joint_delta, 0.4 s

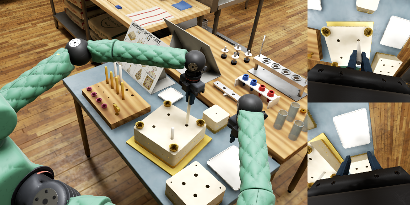R joints 113 76 -104 102 -84 96 -134, 701 -587 233, 1 0 -100, -35 -94 -1, 49. L joints 104 -6 -91 67 103 -93 52, 785 -319 271, 0 0 -100, -35 -94 0, 14. Torso joints 539. Base. Camera -151 -743 1151, 63 41 -66, 56 -83 1

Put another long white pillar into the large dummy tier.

L489502496506492507503486 B500500500
